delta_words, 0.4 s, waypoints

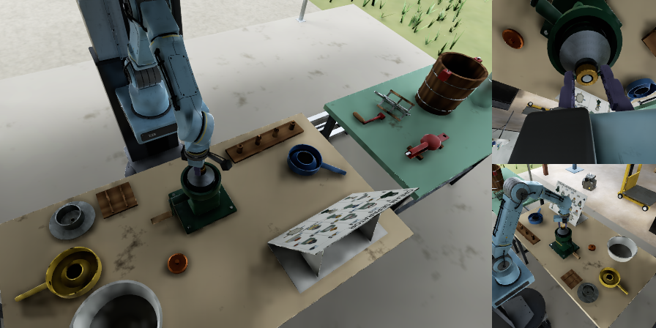R -79 735 510, 0 100 -1, 18 1 98, 36. Base. Camera 973, 7 80 59, 100 -9 0

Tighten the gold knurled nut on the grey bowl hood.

R right 14 away 4 ccw 50
